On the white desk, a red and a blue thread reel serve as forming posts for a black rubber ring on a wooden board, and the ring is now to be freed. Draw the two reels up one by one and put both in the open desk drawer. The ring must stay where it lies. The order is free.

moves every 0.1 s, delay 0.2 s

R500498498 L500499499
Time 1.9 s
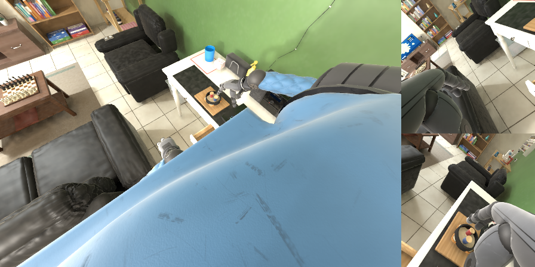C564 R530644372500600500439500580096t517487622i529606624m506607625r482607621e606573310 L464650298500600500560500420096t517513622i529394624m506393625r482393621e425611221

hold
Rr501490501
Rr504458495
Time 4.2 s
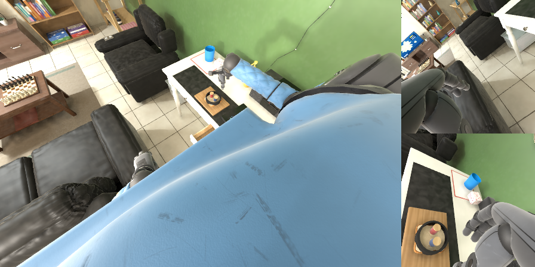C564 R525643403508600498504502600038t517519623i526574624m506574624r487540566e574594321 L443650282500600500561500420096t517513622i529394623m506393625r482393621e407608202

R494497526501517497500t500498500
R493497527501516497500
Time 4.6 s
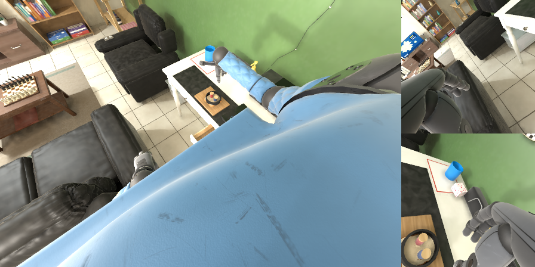C564 R522643416511599495532501595043t517517623i526577624m506577625r487540567e557593329 L443650282500600500561500420096t517513622i529394623m506393625r482393621e408608202

R498497511501506499500
hold
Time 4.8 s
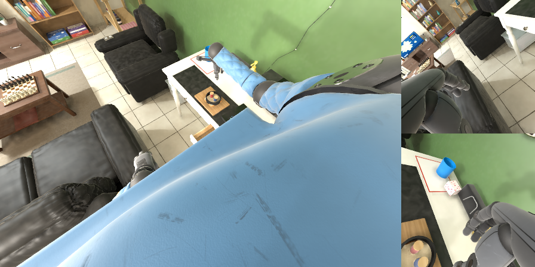C564 R521643419511599495538501593044t517517623i526577624m506577625r487540567e551591332 L443650282500600500561500420096t517513622i529394623m506393625r482393621e408608201

R500498499
hold
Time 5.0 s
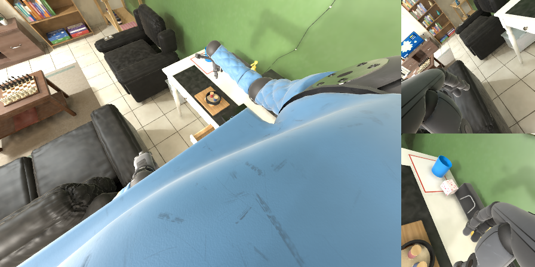C564 R521642421511599495539500592044t517517623i526577624m506577625r487540567e549590333 L443650282500600500561500420096t517513622i529394623m506393625r482393621e408608201

hold
hold
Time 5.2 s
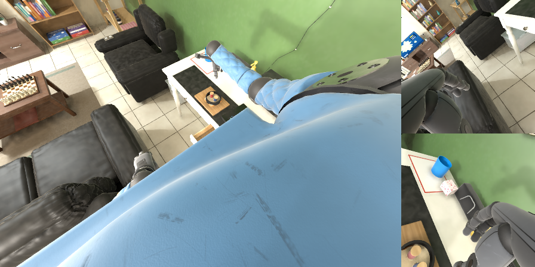C564 R521642421511599495539500592044t517517623i526577624m506577625r487540567e549590333 L443650282500600500561500420096t517513622i529394623m506393625r482393621e408608201

hold
R500497498 L499499498
hold
L500498498
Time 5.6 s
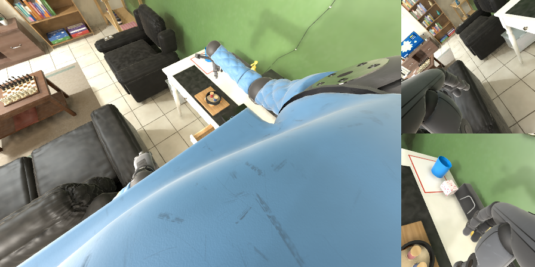C564 R521642421512599495539500592044t517517623i526577624m506577625r487540567e549590333 L443650282500600500561500420096t517513622i529394623m506393625r482393621e407608201

hold
hold
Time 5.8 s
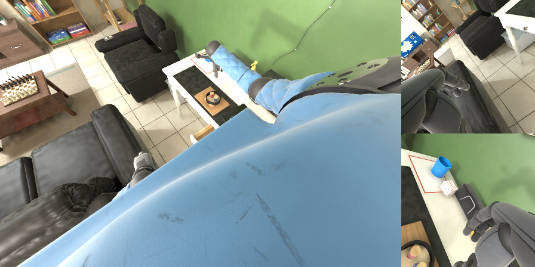C564 R521642421511599495539500592044t517517623i526577624m506577625r487540567e549590333 L443650282500600500561500420096t517513622i529394623m506393625r482393621e407608201

L500500498
R500501498e498504500 L499503498e504507495
R500507498e496512499 L498508498e512516489
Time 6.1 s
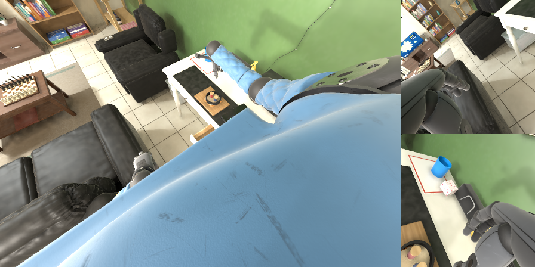C564 R521642421512599495539500592044t517517623i526577624m506577625r487540567e549590333 L443650282500600500561500420096t517513622i529394623m506393625r482393621e407608201

R500514497e495520498 L499514498e517524488
R500519498e494523498 L501519498e518527488
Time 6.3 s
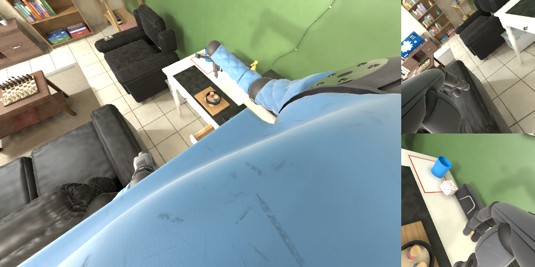C564 R521642420511599495539500592044t517517623i526577624m506577625r487540567e549591332 L443650281500600499561500420096t517513622i529394623m506393625r482393621e410610199

R500524498e492524498 L500524499e519528488
R500523499e493523498 L500524499e516526490
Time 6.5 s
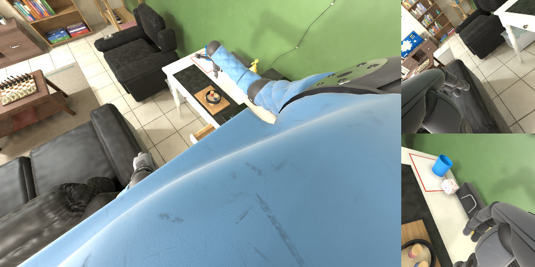C564 R521642420511599495539500592044t517517623i526577624m506577625r487540567e548593332 L443650281500600499560500420096t517513622i529394623m506393625r482393621e414613196

R500520499e495522499 L500520499e512524493
R500516498e497521500 L500517498e509523495
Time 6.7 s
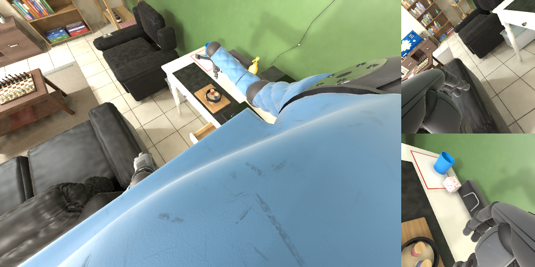C564 R521644420511599495539500592044t517517623i526577624m506577625r487540567e546594331 L443651281500600499560500420096t517513622i529394623m506393625r482393621e418614194

R500516498e497521500 L500517499e509523496
R500518498e496521500 L500519499e511523496
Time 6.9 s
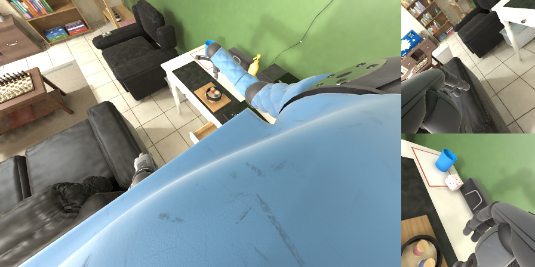C564 R522644420511599495539500592044t517517623i526577624m506577625r487540567e546594330 L443651281500600500561500420096t517513622i529394623m506393625r482393621e420615192

R500519499e496521500 L500520499e511522495
R500517499e496521500 L500518498e509522496
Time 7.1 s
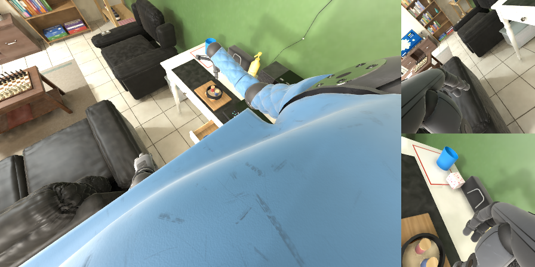C564 R522644420511599495539500592044t517517623i526577624m506577625r487540567e546595330 L443651281500600500560500420096t517513622i529394623m506393625r482393621e423615191

R499517498e497521500 L500517498e509522497
R499519498e496522500 L500519499e511522496
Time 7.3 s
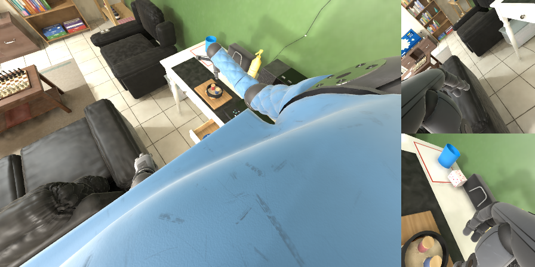C564 R522644419511599495539500592044t517517623i526577624m506577625r487540567e546595329 L443651280500600500561500420096t517513622i529394623m506393625r482393621e425616190

R500517499e496522500 L500518499e512522496
R500517499e496522500 L500518498e512522496
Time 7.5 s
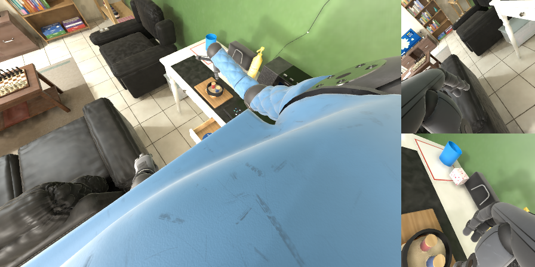C564 R522644419512599495539500592044t517517623i526577624m506577625r487540567e545596329 L444651280500600500561500420096t517513622i529394623m506393625r482393621e428616188

R500517499e496522499 L500518499e514522496
R500517498e496523499 L500518499e517522496
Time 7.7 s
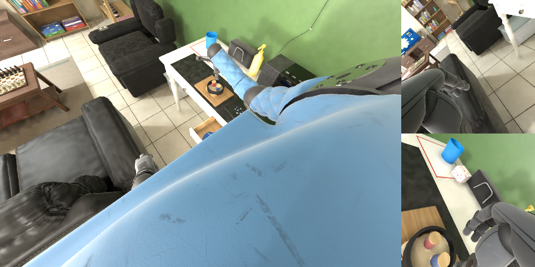C564 R523644418511599495539500592044t517517623i526577624m506577625r487540567e545595328 L444651279500600499560500420096t517513622i529394623m506393625r482393621e431615187

R500512498e496523500 L500514499e517522496
R500506499e495516500 L500507499e518515497
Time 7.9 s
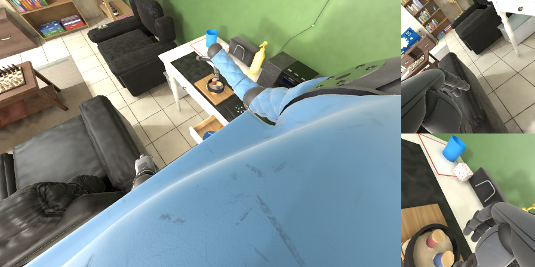C564 R523644418511599495539500592044t517517623i526577624m506577625r487540567e545597327 L444651279500600500560500420096t517513622i529394623m506393625r482393621e435617185

Le514505497
hold
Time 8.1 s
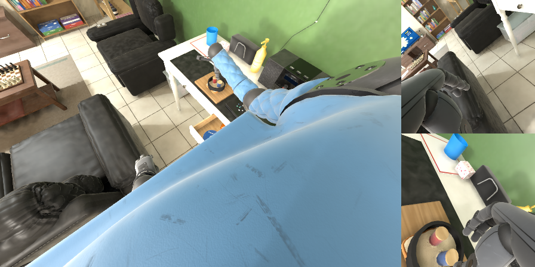C564 R523642417511599495539500592044t517517623i526577624m506577625r487540567e545597326 L445649278500600500560500420096t517513622i529394623m506393625r482393621e440616184

hold
hold
